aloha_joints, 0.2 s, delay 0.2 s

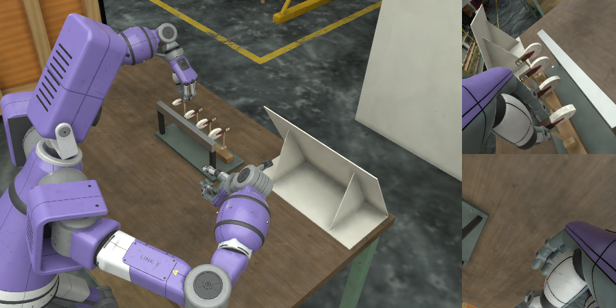R joints 101 54 -69 106 126 -76 123, 426 -54 223, -28 96 -8, -6 -10 -99, 31, tips 15 24 124, 23 69 125, 6 70 125, -10 40 66. L joints 109 60 -75 55 118 -87 -79, 545 404 156, 2 0 -100, -28 96 -1, 5, tips 15 -36 125, 24 -56 126, 6 -57 125, -10 -43 56. Torso joints 428. Base. Camera 51 -948 1173, 33 67 -67, 90 -44 2
[1.905, 1.051, -1.305, 0.959, 2.067, -1.525, -1.385, 0.05, 0.015, -0.036, 0.125, 0.024, -0.056, 0.126, 0.006, -0.057, 0.125, -0.010, -0.043, 0.056, 1.757, 0.950, -1.213, 1.845, 2.204, -1.324, 2.155, 0.32, 0.015, 0.024, 0.124, 0.023, 0.069, 0.125, 0.006, 0.070, 0.125, -0.010, 0.040, 0.066, 0.428, 0.000, 0.000, 0.000]

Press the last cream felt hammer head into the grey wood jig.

[1.894, 1.048, -1.303, 0.952, 2.068, -1.518, -1.394, 0.00, 0.018, -0.057, 0.117, 0.022, -0.045, 0.122, 0.006, -0.047, 0.121, -0.010, -0.043, 0.056, 1.758, 0.949, -1.213, 1.843, 2.204, -1.324, 2.155, 0.32, 0.015, 0.024, 0.124, 0.023, 0.069, 0.125, 0.006, 0.069, 0.125, -0.010, 0.040, 0.065, 0.428, 0.000, 0.000, 0.000]
